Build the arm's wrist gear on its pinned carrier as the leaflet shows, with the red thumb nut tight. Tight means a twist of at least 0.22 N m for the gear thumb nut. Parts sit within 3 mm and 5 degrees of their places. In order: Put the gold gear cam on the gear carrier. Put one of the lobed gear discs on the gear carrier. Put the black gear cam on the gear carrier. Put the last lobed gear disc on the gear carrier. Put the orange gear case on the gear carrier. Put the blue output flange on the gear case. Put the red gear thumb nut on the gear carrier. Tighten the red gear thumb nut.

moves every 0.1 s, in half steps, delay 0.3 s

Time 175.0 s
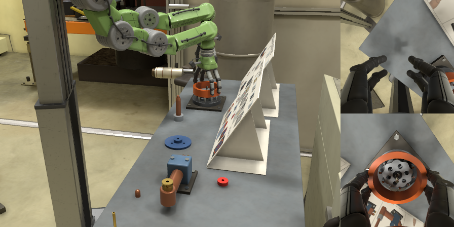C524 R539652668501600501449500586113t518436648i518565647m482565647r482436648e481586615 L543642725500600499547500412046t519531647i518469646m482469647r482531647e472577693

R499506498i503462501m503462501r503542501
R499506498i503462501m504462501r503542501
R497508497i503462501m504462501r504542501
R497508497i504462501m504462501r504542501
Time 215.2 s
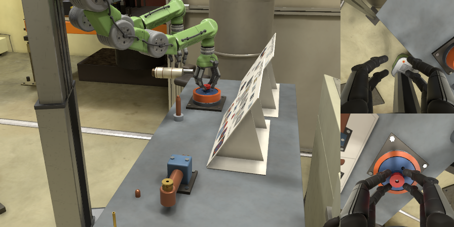C524 R539649668500600500418500442024t518480647i518520647m482520646r482479647e482586616 L507637727500600499550499413040t518528647i518472646m482472646r482527646e444583684

R497498497500388500500
R497498497500386500500
R497498497501386502500
R499498498501388502500
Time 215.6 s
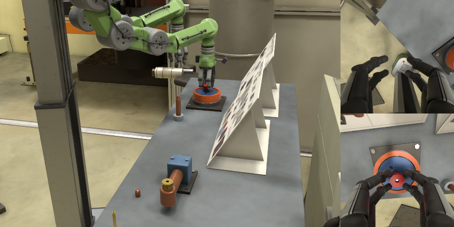C524 R539649668500600499487499401024t518480647i518520647m482520646r482479647e482584616 L508637728500600499550499413040t518528647i518472646m482472646r482527646e444583684

R499498498502388499500
R499498498502388499500
R497500497500386500500
R497498497500386500500
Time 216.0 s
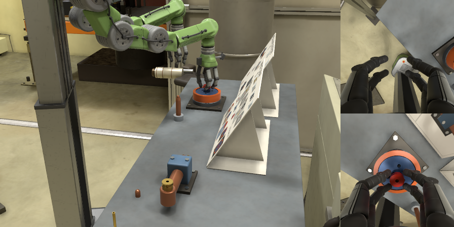C524 R540649668500600500565500424024t518480647i518520647m482520646r482479647e482582616 L508637727500600499550499413040t518528647i518472646m482472646r482527646e444583684

R497498497500412500500
R497498497500456500500
hold
hold
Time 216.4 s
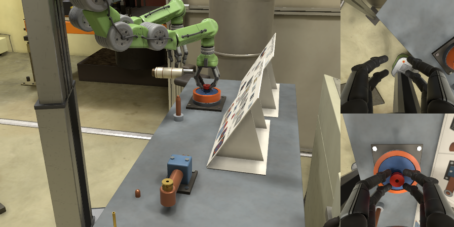C524 R539649668500600500600500490024t518480647i518520647m482520646r482479647e482579616 L507637727500600499550499413040t518528647i518472646m482472646r482527646e444583684

hold
hold
hold
R499500498
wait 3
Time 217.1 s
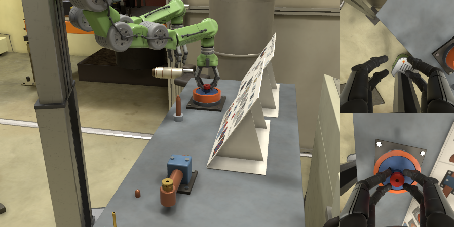C524 R539649668500600500600500495024t518480647i518520647m482520646r482479647e482579616 L508637727500600499550499413040t518528647i518472646m482472646r482527646e444583684

R497498497500502500500t500506500i500494500m500496500r500505500
R497498497500508500500
R499498498500526500500t500506500i500494500m500496500r500505500
R499498498500546500500t500501500i500496500m500495500r500505500
R497498497500576500500i500499499r500501500e503492500 Le501502502
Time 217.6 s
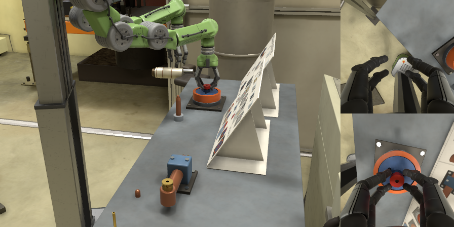C524 R540649668500600500600500494019t518483647i518518647m482518646r482482647e482579616 L508637727500600499550499413040t518528647i518472646m482472646r482527646e444583684

R497498497502600499500t500506498i500492497m500494498r500507497e500496500
R497500497502610499500t500511495i500485493m500488494r500514493
R497500497500614500500t500515493i500481491m500483491r500518491
R499498498500614500500t500513494i500483492r500516493
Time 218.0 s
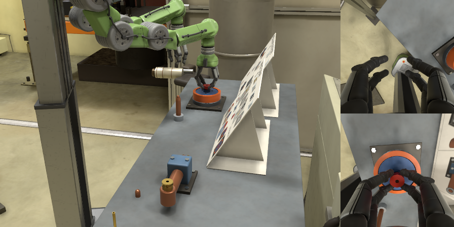C524 R540649668499600500588500453013t518485647i518514647m482514647r482485647e482579616 L508636728500600499550499413040t518528647i518472646m482472646r482527646e444583684

R499496498500614500500m500485493
R497496500500612500500r500516493
R497496500500612500500
R497496500499614498500
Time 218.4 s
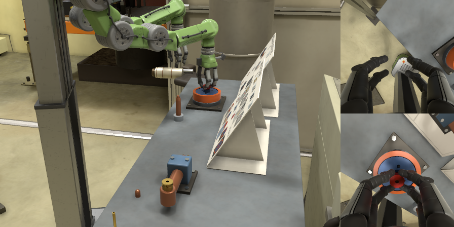C524 R540650668500600500524500403002t520491645i518509645m482512645r482488645e482582616 L508637728500600499550499413040t518528647i518472646m482472646r482527646e444583684

R499496498499614498500
R499496498500612500500
R499496498502614499500
R499496498499614498500
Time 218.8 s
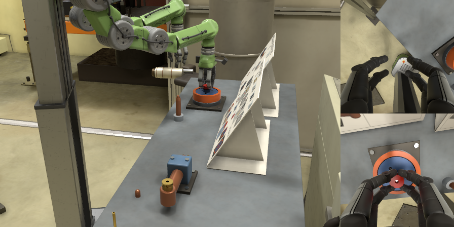C524 R539650668500600500445499417000t520493644i518509645m482512645r482488645e482584616 L508637727500600499550499413040t518528647i518472646m482472646r482527646e444583684

R500496500499612498500
R502496499500612500500
R500496497500614500500
R500496497499614498500
